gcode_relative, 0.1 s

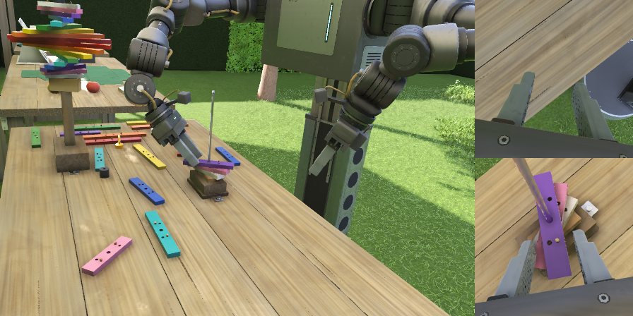R 518 22 83, -48 47 -74, 70 71 0, 42. L 384 293 134, 19 -38 -91, -89 -45 0, 42. Base. Camera 1033 739 427, -63 -69 -36, -76 65 9

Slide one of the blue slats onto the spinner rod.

T1 G91 G1 X0.3 Y-3.1 Z6.6 A-0.2 B-0.1 C-0.7 S42.1
T2 G91 G1 X6.3 Y-6.2 Z0.4 A-0.2 B-0.2 C-0.8 S42.1
